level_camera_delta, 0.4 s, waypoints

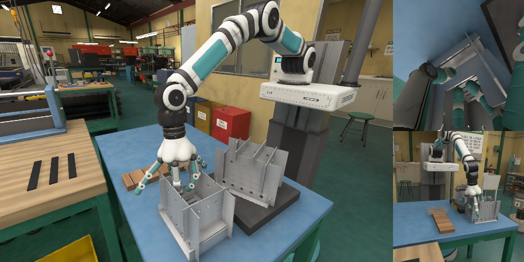R -42 344 425, 10 98 -15, 56 -18 -81, 23, tips 0 -20 146, 112 -37 130, 12 16 147, -12 16 146, -112 -37 129. Base. Camera 427, 0 38 93, 100 0 0

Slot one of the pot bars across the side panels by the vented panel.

R498385513501512500501t500500500i501500500m501500500r500500500l499500500 B500500500
